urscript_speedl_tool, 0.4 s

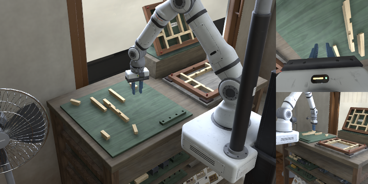R 8 894 1388, 1 100 1, -95 1 -32, 26. Camera 996, 1 54 84, 100 -1 0

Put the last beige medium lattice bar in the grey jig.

speedl(in_tool([0.076, 0.206, 0.016, 0.00, 0.00, -0.57]), a=5)
rq_move(194)
